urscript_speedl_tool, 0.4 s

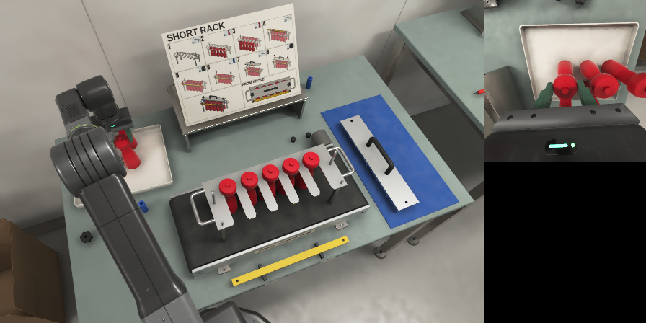R -370 936 615, 0 100 0, -94 0 -35, 48. Base. Camera 1082, 1 87 50, 100 -1 0

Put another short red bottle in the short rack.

speedl(in_tool([0.011, -0.005, -0.105, 0.00, 0.00, 0.00]), a=5)
rq_move(168)
set_base([0.000, 0.000, 0.000])
